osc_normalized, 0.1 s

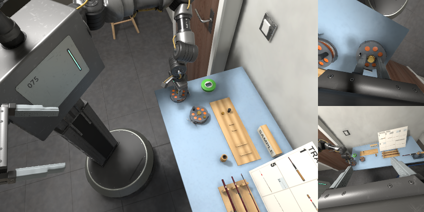R 366 -160 629, 54 61 -58, 75 -66 -1, 110. L 349 375 49, 0 0 -100, -83 56 0, 30. Base. Camera 643 -173 999, -31 39 -87, 87 49 -9

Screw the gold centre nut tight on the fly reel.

[0.000, 0.000, 0.000, 0.000, 0.000, 0.000, -1.00, -0.002, -0.005, -0.001, 0.000, 0.001, 0.310, 0.51, 0.000, 0.000, 0.000]
